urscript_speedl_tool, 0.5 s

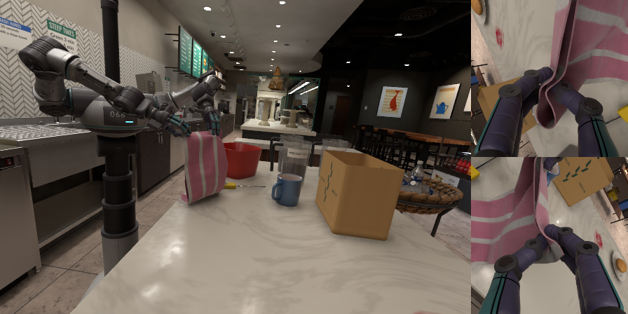R -135 84 621, 89 45 10, 42 -71 -57, 0, tips 0 -5 97, 8 1 98, -8 3 98. L -59 83 679, 34 71 -62, -42 70 57, 0, tips 0 4 98, 8 -3 98, -8 -3 98. Camera 1176, 2 22 97, 100 -8 0

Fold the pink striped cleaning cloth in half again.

speedl(in_tool([0.018, 0.018, -0.016, 0.02, 0.00, 0.02]), a=5) # right
rq_move(255) # right
set_thumb([0.000, 0.000, 0.000]) # right
set_index([0.000, 0.000, 0.000]) # right
set_middle([0.000, 0.000, 0.000]) # right
speedl(in_tool([0.003, -0.018, -0.025, -0.03, 0.00, 0.00]), a=5) # left
rq_move(255) # left
set_thumb([0.000, 0.000, 0.000]) # left
set_index([0.000, 0.000, 0.000]) # left
set_middle([0.000, 0.000, 0.000]) # left
